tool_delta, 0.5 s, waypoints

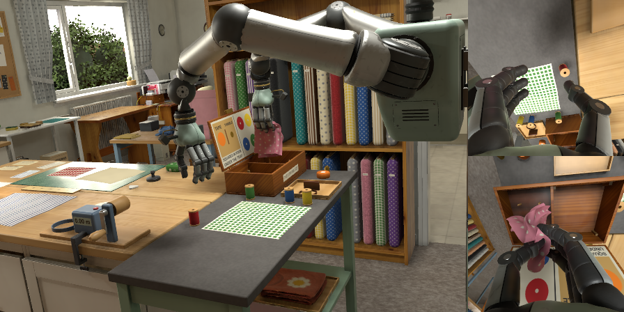R 90 322 1755, 4 100 5, -45 6 -89, 0, tips 0 -10 143, 23 -6 144, 0 7 149, -23 -2 144. L -151 350 1300, 1 100 -2, -68 2 73, 60, tips 0 40 145, 23 -38 147, 0 -38 147, -23 -37 146. Base. Camera 526, -2 23 97, 100 10 0

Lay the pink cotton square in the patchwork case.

R499527559513500500500t500509496i500499499m500488495r500500499 L500500500500500500499t500500500i500500500m500500500r500500500 B500500500
